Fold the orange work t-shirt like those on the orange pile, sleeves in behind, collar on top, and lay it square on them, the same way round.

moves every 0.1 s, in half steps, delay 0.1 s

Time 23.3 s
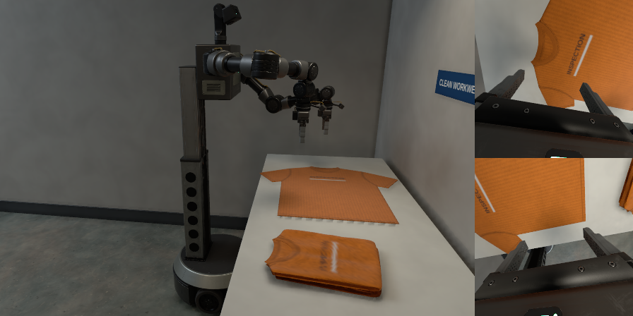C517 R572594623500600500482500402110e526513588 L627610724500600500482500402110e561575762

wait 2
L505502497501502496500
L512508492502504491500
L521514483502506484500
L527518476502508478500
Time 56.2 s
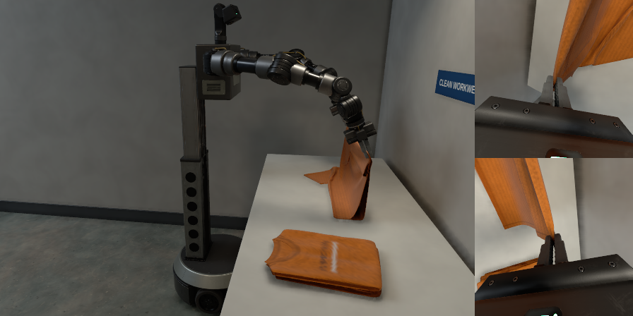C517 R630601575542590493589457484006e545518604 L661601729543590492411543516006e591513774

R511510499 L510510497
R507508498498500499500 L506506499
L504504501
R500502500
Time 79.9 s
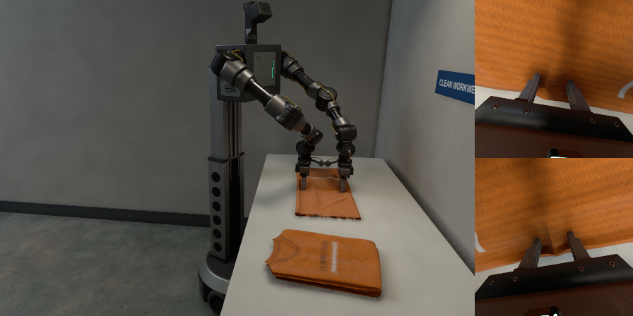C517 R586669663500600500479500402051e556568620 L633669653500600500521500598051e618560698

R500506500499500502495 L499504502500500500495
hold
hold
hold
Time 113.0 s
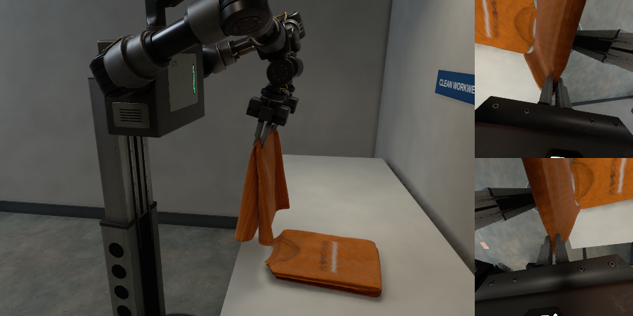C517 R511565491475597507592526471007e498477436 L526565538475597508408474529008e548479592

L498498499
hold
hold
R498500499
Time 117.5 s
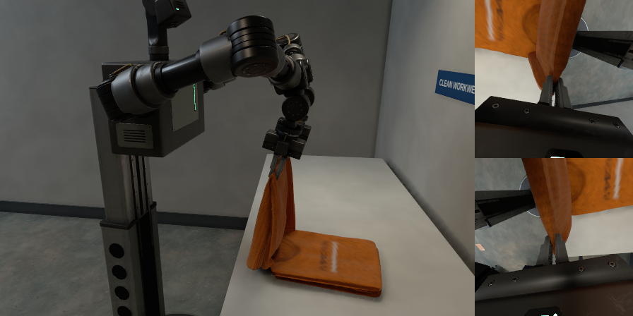C517 R523589488475596508592527471007e502498438 L538589534475596508408473530008e548499587

R533516490500500500500 L533516490502500501500
R533518490 L533518490
R533518490502500501500 L531518489
R530518491 L531518489500500500500
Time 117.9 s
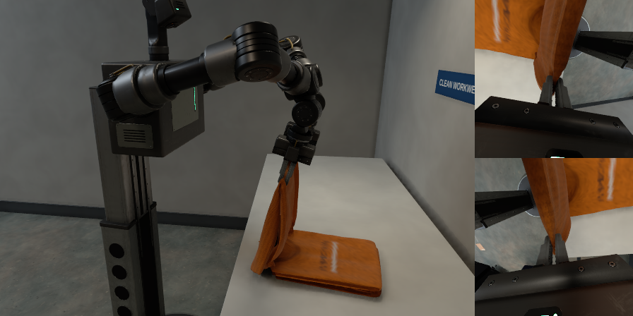C517 R530592486474596508592527471007e505500441 L545592532474596509409472530008e548501583

R530520491 L530520491
R530520491500500500500 L530520491499500502500
R530522491500500503500 L530522491500500503500
R530520491 L530522491
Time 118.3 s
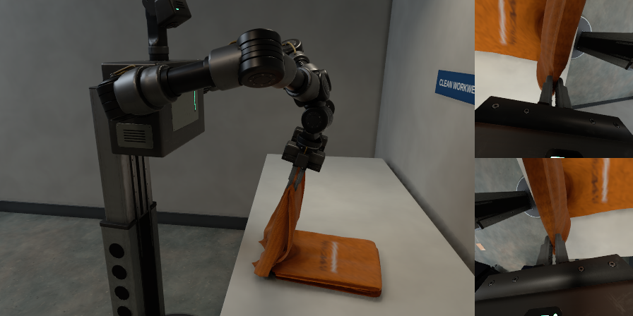C517 R536596484473596509591528471007e507504444 L551596530473596508409471530008e548504579

R530522491 L530522491502500501500
R529522492502500501500 L529522492
R527522491 L527522491502500501500
R527524491500500503500 L527522491
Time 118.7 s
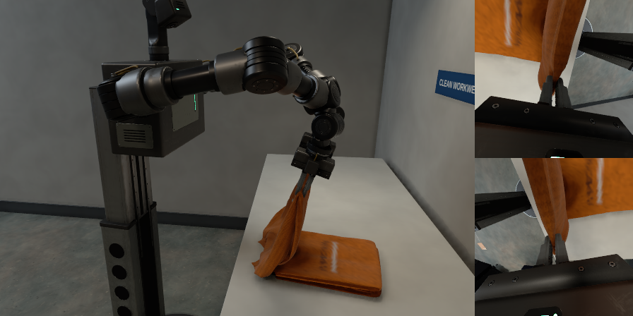C517 R542601482471595510591530471007e510507448 L556601528471595509409470530008e547508573

R527524491 L529522490500500503500
R529524492500500503500 L529524492
R529524492 L526524493500500503500
R526522493500500503500 L525522491
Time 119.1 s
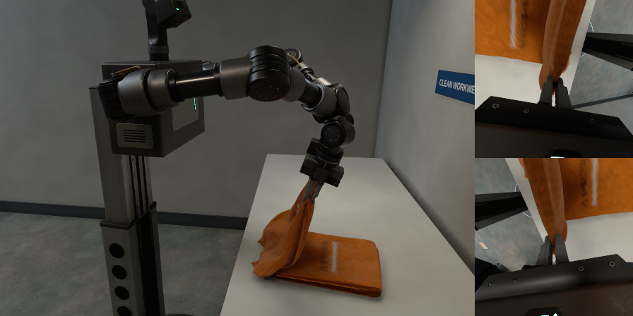C517 R548606480469595510590532471007e513514456 L563606526469595510410468529008e545515564

R522520495 L523522493500500503500
R518518494500500503500 L519518495
R515516494 L515516497502500501500
R510510497 L510510497
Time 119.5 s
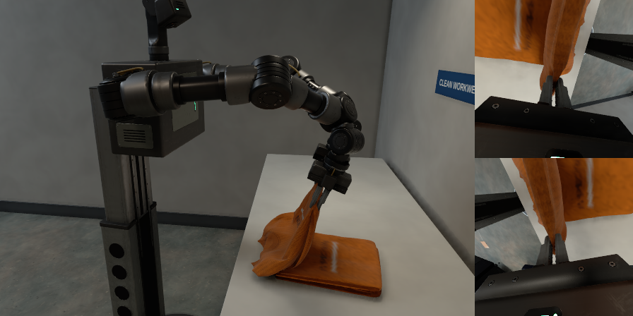C517 R552610479468594510590534471007e515518462 L566610525468594510411466529008e543519558

R506506499 L507506498
hold
hold
hold
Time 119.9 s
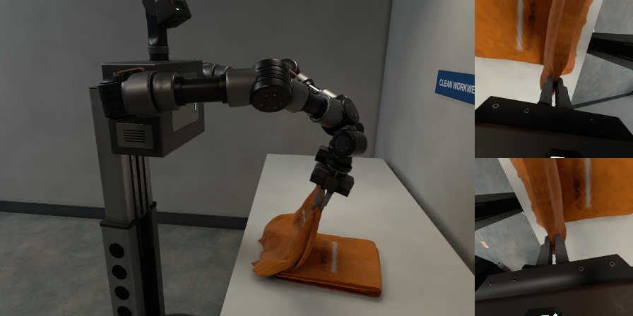C517 R553611478468594510590534471007e515520464 L568611524468594511411466529008e541522555

hold
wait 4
R497500500 L497500500 B501500500
R494500501 L496500502 B502500500
R493500502 L493500502 B503500500
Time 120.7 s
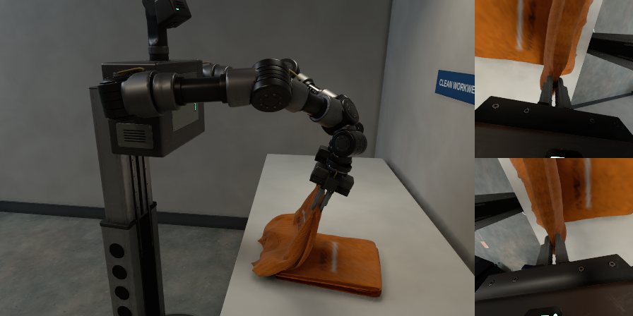C517 R553611478468594510590534471007e515520464 L568611524468594510411466529008e542522555

R493500502 L492500504 B504500500
R490500503 L489500504 B506500500
R486500504 L488500506 B507500500
R486500504 L485500506 B507500500
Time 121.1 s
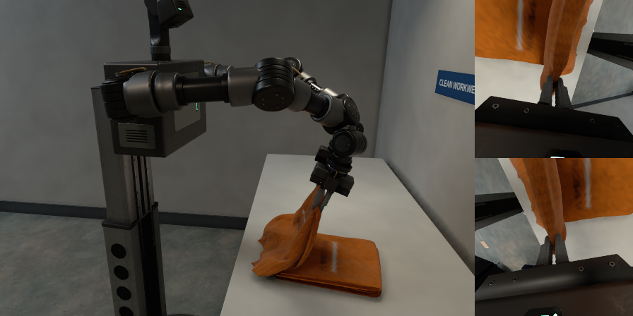C517 R553611478468594510590534471007e517519461 L568611524468594510411466529008e544521557

R482500506 L482498506502498501500 B508500499
R481498505e495486481 L479498507 B509500499
R478498505 L479498504 B510500499
R479500507 L479500507 B510500500
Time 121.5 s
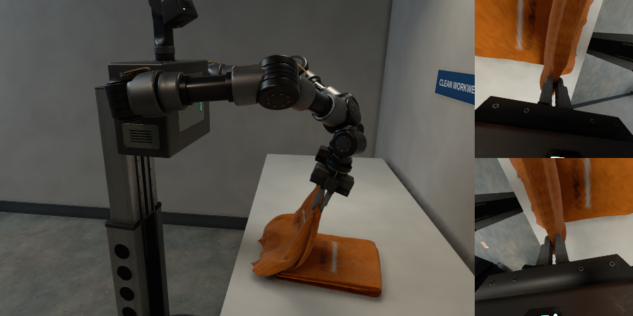C517 R553611478468594510590534471007e519517456 L568611524468594511410466529008e550519560

R478500508 L477500510 B511500500
R477500510 L474500510e512486533 B512500500
R473498509 L473498509 B513500499
R471498508 L471498508 B514500499
